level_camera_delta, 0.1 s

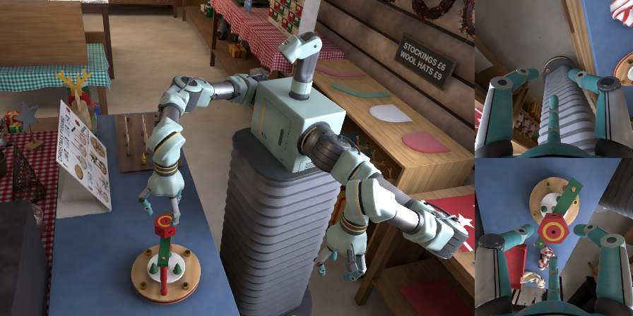R -122 775 779, -1 100 0, 100 1 6, 72, tips 0 -44 146, 38 22 146, -39 22 146. L 323 757 608, -2 100 0, -93 -1 -38, 55, tips 0 36 147, 31 -18 147, -30 -18 147. Base. Camera 1066, 6 59 81, 99 -10 0

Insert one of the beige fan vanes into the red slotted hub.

R500495501500500500501t500500500i501500500m500500500 L500500500500500500499t500501499i499500499m500500499 B500500500
